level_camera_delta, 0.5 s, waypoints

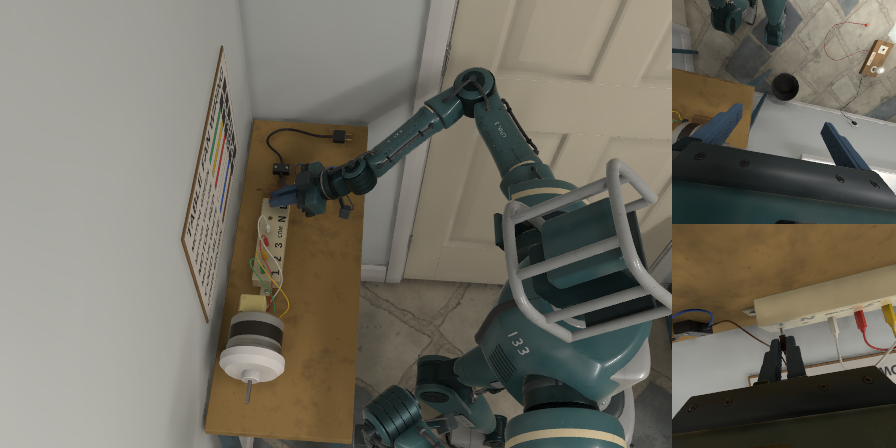R -109 1345 920, -87 50 6, -6 0 -100, 9. L 90 1144 302, 0 100 0, -6 0 -100, 110. Base. Camera 1405, 2 84 54, 100 -2 0

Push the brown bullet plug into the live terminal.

R501519500500500500492 L500500500 B500500500
